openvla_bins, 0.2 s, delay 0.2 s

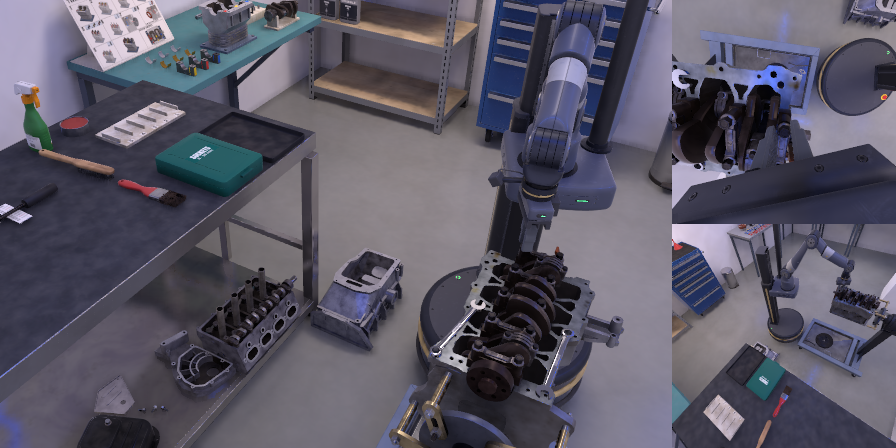R 399 37 1384, -1 80 59, 6 -59 80, 21. Base. Camera 1864, 2 -80 -60

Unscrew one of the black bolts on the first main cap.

128 128 128 127 194 177 48 128 128 128
